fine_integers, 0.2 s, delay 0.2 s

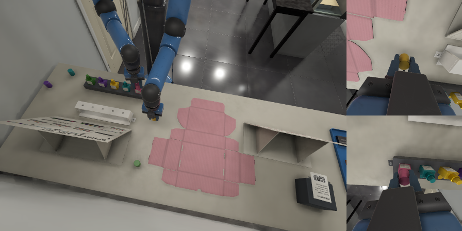R 390 31 97, 0 0 -100, 26 -97 0, 28. L 546 160 63, 0 1 -100, 0 -100 -1, 28. Base. Camera 892 282 827, -44 -3 -90, -18 98 6
39049,3089,9651,-31093,-4143,-14,2818,54628,16044,6320,-31355,-19,28,2810,0,0,0

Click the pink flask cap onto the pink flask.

39019,3090,8925,-31095,-4141,-38,1902,54636,16050,6302,-31357,-18,8,1917,-3,14,1
